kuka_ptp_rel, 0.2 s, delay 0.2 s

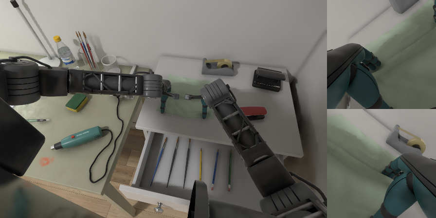R joints 19 24 -37 84 8 -55 38, 583 -185 874, 1 0 -100, 100 0 1, 96, tips 15 -12 123, 21 106 124, 4 106 125, -13 107 122. L joints 55 11 -94 69 20 -59 83, 578 -14 874, 1 0 -100, -100 -1 -1, 96, tips 15 12 123, 21 -106 124, 4 -106 125, -13 -106 122. Torso joints 598. Base. Camera 70 -158 1523, 57 17 -80, 22 -97 -5

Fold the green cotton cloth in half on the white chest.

L: GRIP(88.7)
